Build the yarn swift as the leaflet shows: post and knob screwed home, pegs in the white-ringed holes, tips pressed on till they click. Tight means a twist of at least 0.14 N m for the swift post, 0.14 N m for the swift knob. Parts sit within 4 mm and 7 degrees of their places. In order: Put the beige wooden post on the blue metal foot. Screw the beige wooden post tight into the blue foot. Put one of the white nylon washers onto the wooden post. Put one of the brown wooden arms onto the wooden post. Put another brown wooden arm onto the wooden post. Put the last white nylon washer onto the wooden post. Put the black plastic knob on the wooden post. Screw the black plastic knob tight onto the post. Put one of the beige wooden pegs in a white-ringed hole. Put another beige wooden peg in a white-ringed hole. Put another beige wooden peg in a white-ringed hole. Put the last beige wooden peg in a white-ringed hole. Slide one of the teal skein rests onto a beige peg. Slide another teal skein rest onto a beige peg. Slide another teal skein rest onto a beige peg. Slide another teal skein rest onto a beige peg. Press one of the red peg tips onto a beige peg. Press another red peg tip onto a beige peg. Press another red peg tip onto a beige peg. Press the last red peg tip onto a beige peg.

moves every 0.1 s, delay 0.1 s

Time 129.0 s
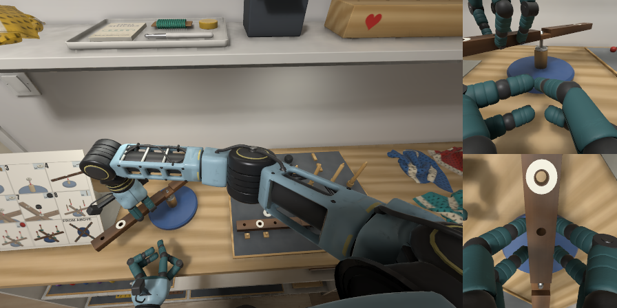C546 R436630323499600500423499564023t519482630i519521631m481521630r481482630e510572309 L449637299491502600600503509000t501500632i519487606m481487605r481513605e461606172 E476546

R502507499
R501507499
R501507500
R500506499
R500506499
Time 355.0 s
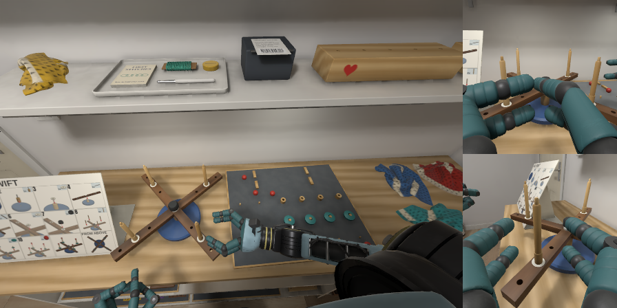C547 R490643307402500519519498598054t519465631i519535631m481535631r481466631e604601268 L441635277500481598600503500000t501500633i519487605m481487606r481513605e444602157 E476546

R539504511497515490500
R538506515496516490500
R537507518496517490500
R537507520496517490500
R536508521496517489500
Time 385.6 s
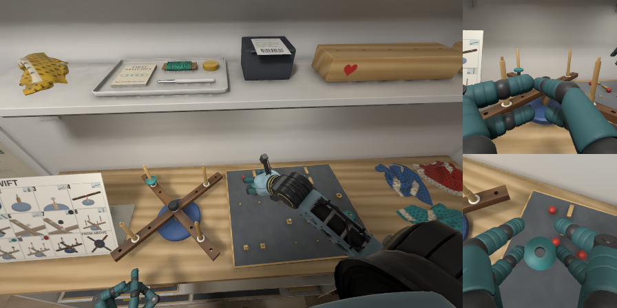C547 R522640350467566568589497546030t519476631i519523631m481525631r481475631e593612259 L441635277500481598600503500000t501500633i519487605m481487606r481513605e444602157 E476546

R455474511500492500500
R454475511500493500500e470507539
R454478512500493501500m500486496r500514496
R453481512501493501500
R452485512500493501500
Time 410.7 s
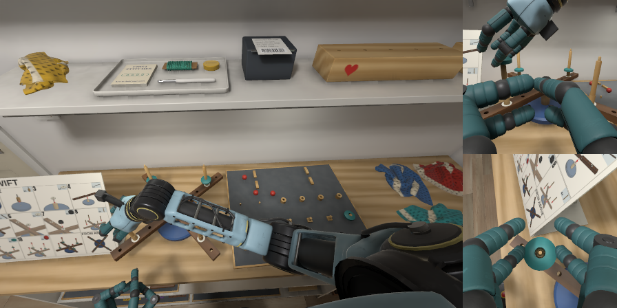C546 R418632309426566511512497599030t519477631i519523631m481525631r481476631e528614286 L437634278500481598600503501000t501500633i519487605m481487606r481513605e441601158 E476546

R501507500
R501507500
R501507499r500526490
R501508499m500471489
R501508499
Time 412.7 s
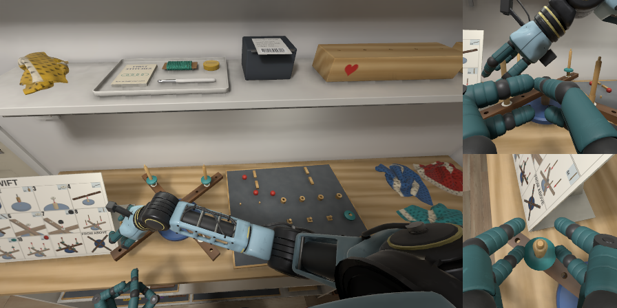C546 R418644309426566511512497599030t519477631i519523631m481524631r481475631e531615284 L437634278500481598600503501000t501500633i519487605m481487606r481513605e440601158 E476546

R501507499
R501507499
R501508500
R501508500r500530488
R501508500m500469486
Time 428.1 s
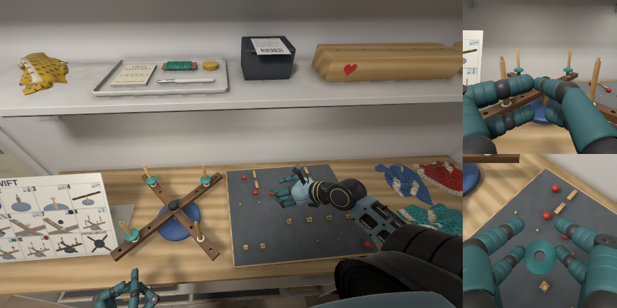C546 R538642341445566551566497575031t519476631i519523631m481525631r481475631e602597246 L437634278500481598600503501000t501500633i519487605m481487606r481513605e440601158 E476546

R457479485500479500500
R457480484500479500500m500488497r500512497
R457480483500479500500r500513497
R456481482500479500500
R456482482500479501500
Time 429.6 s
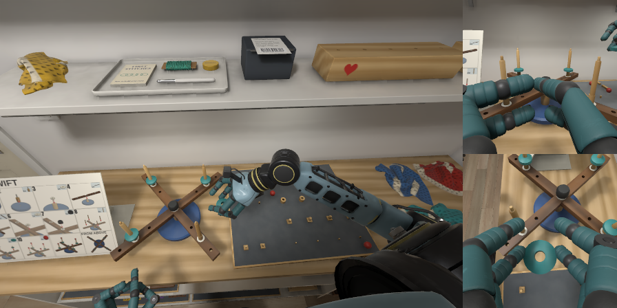C546 R486626319425566497493497600031t519476631i519523631m481525631r481476631e592601285 L437634278500481598600503501000t501500633i519487605m481487606r481513605e440601158 E476546

R459496474500486500500
R468496479500489500500
R478497484500492501500m500485496
R487498490
hold
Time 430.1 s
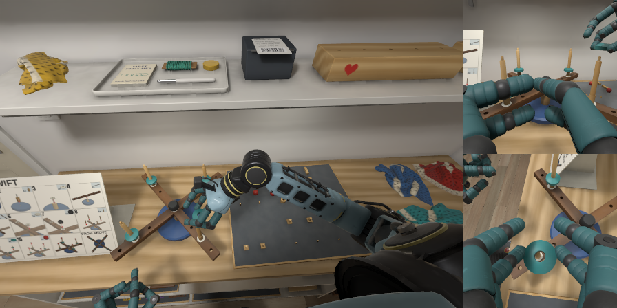C546 R472624310427566485477497597031t519476631i519523631m481525631r481476631e578607292 L437634278500481598600503501000t501500633i519487605m481487606r481513605e440601158 E476546

hold
Rr500516495
Rm500484496
hold
hold
hold
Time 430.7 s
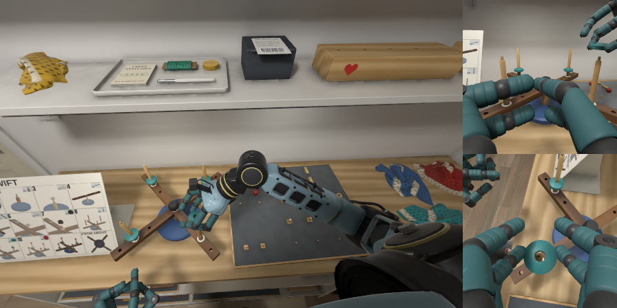C546 R470624309427566482474497597031t519476631i519523631m481525631r481476631e577607292 L437634278500481598600503501000t501500633i519487605m481487606r481513605e440601158 E476546

R501500499
Rm500483495r500516495
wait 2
R500500498r500517495
R500502498
R499503497
R499505497m500482494
R499506498
R499507499
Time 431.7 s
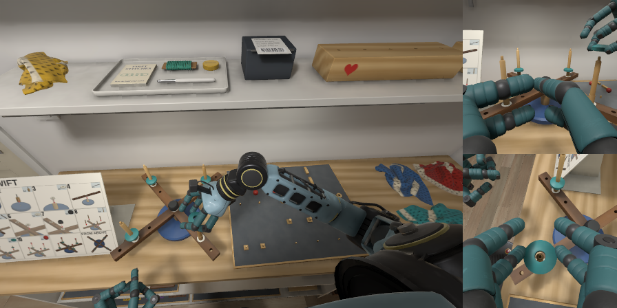C546 R470625308426565483474497597031t519476631i519523631m481525631r481476631e577608292 L437634278500481598600503501000t501500633i519487605m481487606r481513605e440601158 E476546

R499507499
R500507499m500482494
R500507499
R500508499
R500508499r500518494
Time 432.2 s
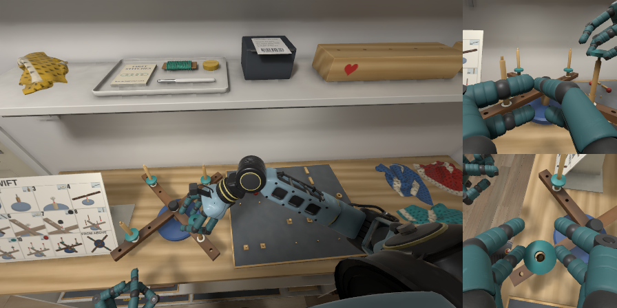C546 R469628308427566482474497597031t519476631i519523631m481524631r481476631e577608291 L437634278500481598600503501000t501500633i519487605m481487606r481513605e440601158 E476546

R500508499m500481494
R500508499
R500508499
R500508499
R500507499
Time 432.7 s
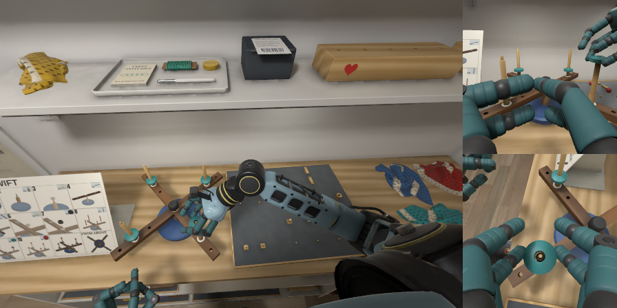C546 R469631308427566482474497597031t519476631i519523631m481524631r481476631e577609290 L437634278500481598600503501000t501500633i519487605m481487606r481513605e440601158 E476546

R500507499
R500507499r500519494
R500508499
R500508499
R500508500m500480493
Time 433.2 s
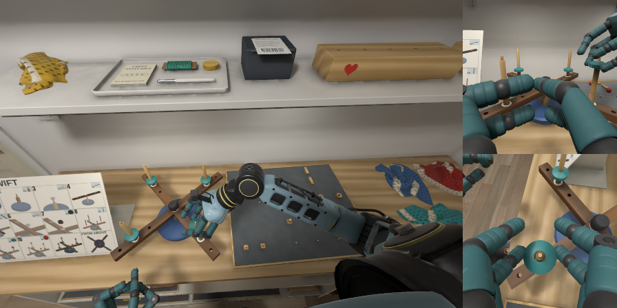C546 R469634308426565482474497597031t519476631i519523631m481524631r481476631e578609289 L437634278500481598600503501000t501500633i519487605m481487606r481513605e440601158 E476546

R501508500
R501508499
R501508499
R500508499
R500508500r500520494
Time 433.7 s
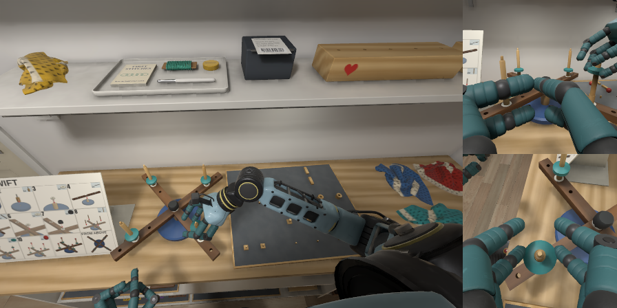C546 R469637308426565482474497597031t519476631i519523631m481524631r481476631e578609288 L437634278500481598600503501000t501500633i519487605m481487606r481513605e440601158 E476546

R500508500
R500507499
R501507499r500520493
R501508499
R501508499m500479493
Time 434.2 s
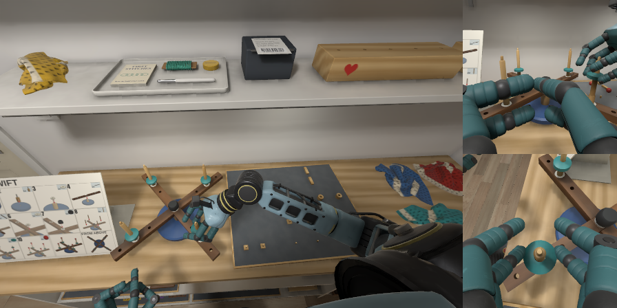C546 R469640308426565482474497597031t519476631i519523631m481524631r481476631e578610287 L437634278500481598600503501000t501500633i519487605m481487606r481513605e440601158 E476546

R500508499
R500508500
R500508500
R501508500r500521493
R501508499
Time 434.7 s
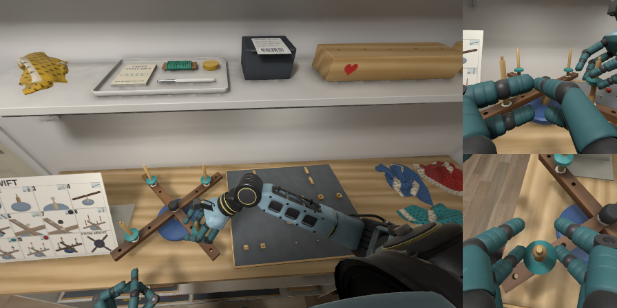C546 R469644308426565482474497597031t519476631i519523631m481524631r481476631e578610286 L437634278500481598600503501000t501500633i519487605m481487606r481513605e440601158 E476546

R501508499
R500507499
R500507500
R500507500
R500508500
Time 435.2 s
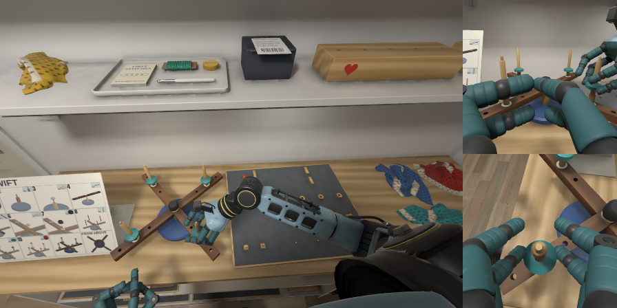C546 R469647308426565482474497597031t519476631i519523631m481524631r481476631e578611285 L437634278500481598600503501000t501500633i519487605m481487606r481513605e440601158 E476546

R500508499m500478492
R500508499
R500508499
R501508500
R501506500
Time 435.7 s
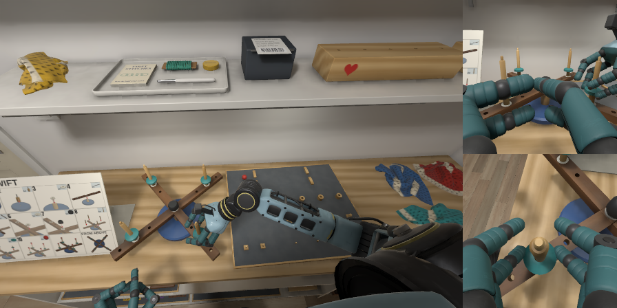C546 R469650308426565482474497597031t519476631i519523631m481524631r481476631e578611285 L437634278500481598600503501000t501500633i519487605m481487606r481513605e440601158 E476546

Rr500522492
R500501499
hold
hold
hold
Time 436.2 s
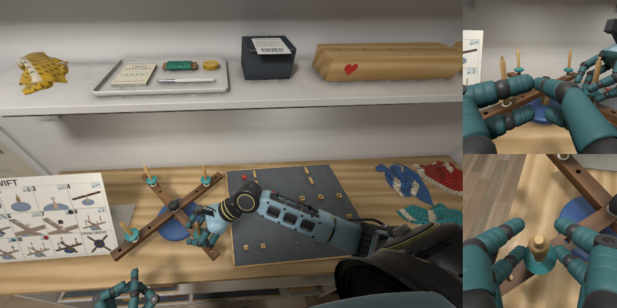C546 R469651308427566483474497597031t519476631i519523631m481524631r481476631e578611284 L437634278500481598600503501000t501500633i519487605m481487606r481513605e440601158 E476546

Rt500494500i500507500m500484494r500516494
Rt500489500i500512500m500490496r500509496
Rm500492496r500507496
Rm500494497r500505497
Rm500496498r500504498
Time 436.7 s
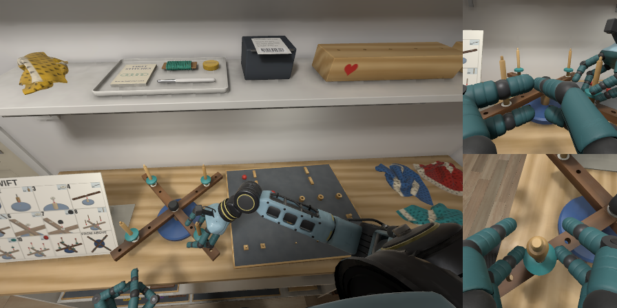C546 R469651308427566483474497597050t519467631i519533631m481524630r481475630e577611284 L437634278500481598600503501000t501500633i519487605m481487606r481513605e440601158 E476546

Rt500499500m500498498r500502499
Rm500500499r500501499
Rm500502500r500499500
Rm500503500r500497500
Rm500504501r500496501
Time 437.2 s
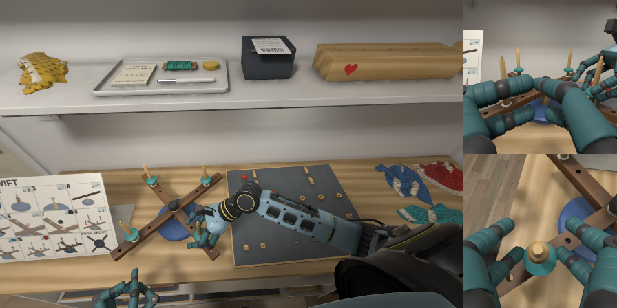C546 R469651308426566483474497597053t519465631i519535631m481526629r481474629e577611284 L437634278500481598600503501000t501500633i519487605m481487606r481513605e440601158 E476546

Rm500506501r500494501
Rm500507502r500493502
hold
hold
Rr500498500
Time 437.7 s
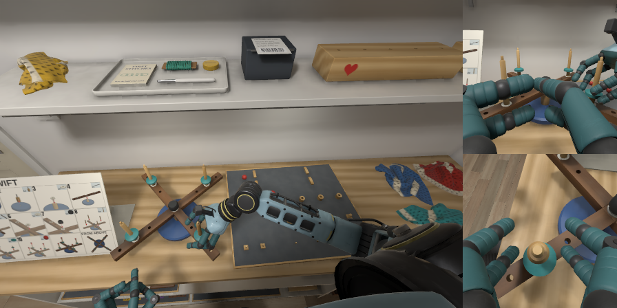C546 R469651308427566483474497597053t519465631i519535631m481534631r481466631e577611284 L437634278500481598600503501000t501500633i519487605m481487606r481513605e440601158 E476546

Rm500501500
hold
hold
R501500500
R504499500
R509497501
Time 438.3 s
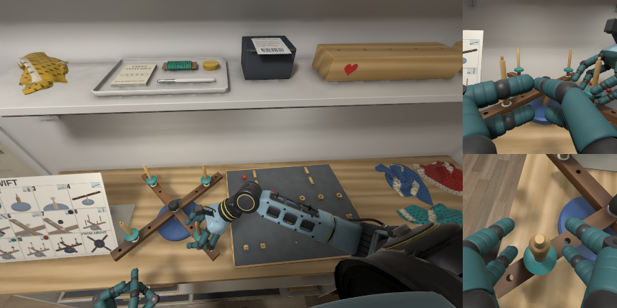C546 R469651308426566483474497597053t519465631i519535631m481535631r481465631e577611284 L437634278500481598600503501000t501500633i519487605m481487606r481513605e440601158 E476546

R518494503
R528491506
R536492510500502500500
R542494513500505500500
R545497517500509500500
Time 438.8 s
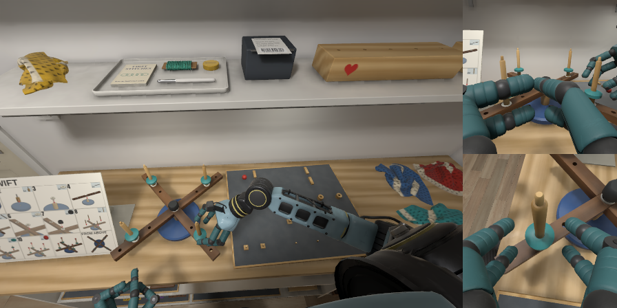C546 R478649310426565483475497597053t519465631i519535631m481535631r481465631e584608284 L437634278500481598600503501000t501500633i519487605m481487606r481513605e440601158 E476546

R545500521500512500500
R545502525500515499500
R544505528500516499500
R543506530500517499500
R541507532500517500500
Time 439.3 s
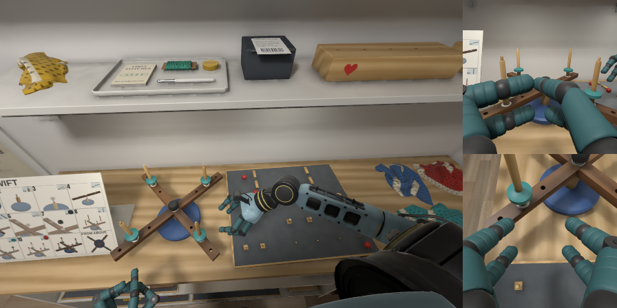C546 R496650320425566496493497600053t519465631i519535631m481535631r481465631e597598280 L437634278500481598600503501000t501500633i519487605m481487606r481513605e440601158 E476546

R540508534500517500500
R539508535500517500500
R539508536500518499500
R540508537501518499500
R541509538501519499500
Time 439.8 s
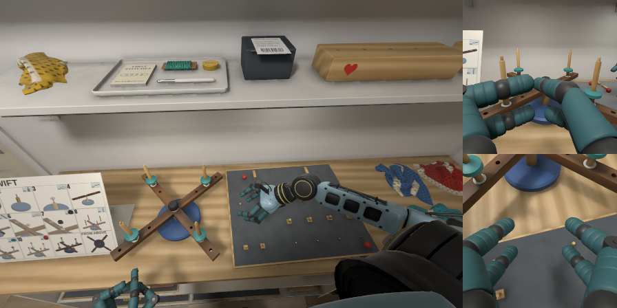C546 R510652332425566511513498599053t519465631i519535631m481535631r481465631e604591277 L437634278500481598600503501000t501500633i519487605m481487606r481513605e440601158 E476546

R543509540501519500500
R543510543500520500500
R543511544500520500500
R541512544500520499500
R538513542501520499500
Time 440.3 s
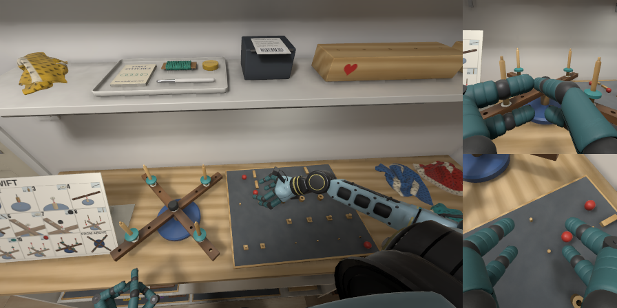C546 R526656348430566529537498593053t519465631i519535631m481535631r481465631e606589274 L437634278500481598600503501000t501500633i519487605m481487606r481513605e440601158 E476546

R532516536501520499500
R527518531500520499500
R519521522500519500500
R512525515500517500500
R506530507501514500500
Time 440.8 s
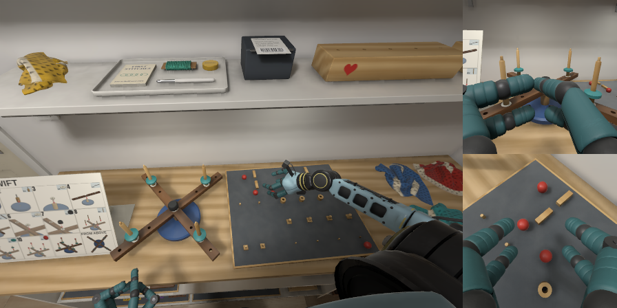C546 R539662362440566546559498580053t519465631i519535631m481535631r481465631e603593274 L437634278500481598600503501000t501500633i519487605m481487606r481513605e440601158 E476546

R502534502501510499500
R500531500500507499500
R499525499
R499516499
R499508499500501500500
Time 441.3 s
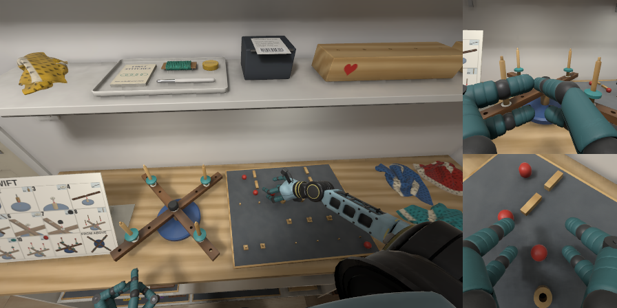C546 R541674364448566554570497571053t519465631i519535631m481535631r481465631e598600273 L437634278500481598600503501000t501500633i519487605m481487606r481513605e440601158 E476546

hold
hold
hold
R499502499t500506500i500494500m500494500r500506500
R498504499t500501500i500498500m500498500r500502500
Rt500505499i500492499m500492499r500508499
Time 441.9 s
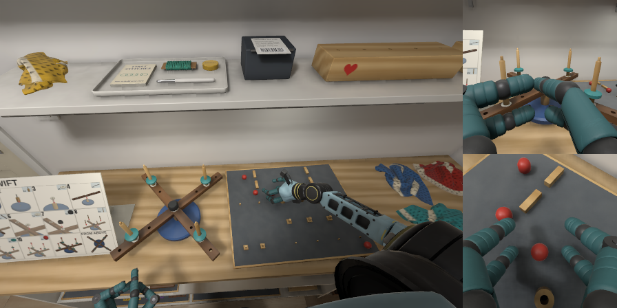C546 R541676364448566554570498571052t519466631i519534631m481534631r481465631e597601273 L437634278500481598600503501000t501500633i519487605m481487606r481513605e440601158 E476546

Rt500505500i500495500m500495500r500505500
Rt500505500m500495500r500505500
Rt500504500i500496500m500495500r500504500
Rt500505500i500496500m500495500r500505500
Rt500501500i500498500m500498500r500502500
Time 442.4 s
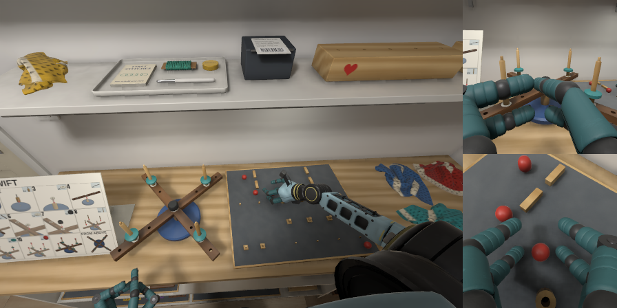C546 R540677364448566554570498571037t519473631i519527631m481526631r481473631e597602273 L437634278500481598600503501000t501500633i519487605m481487606r481513605e440601158 E476546

Rt500505499i500492498m500492498r500508498
Rt500501500i500498500m500499500r500502500
R500499500t500506499i500492498m500491498r500508498
Rt500507501i500494501m500497501r500506501
R500498500t500509501i500492501m500497501r500505501
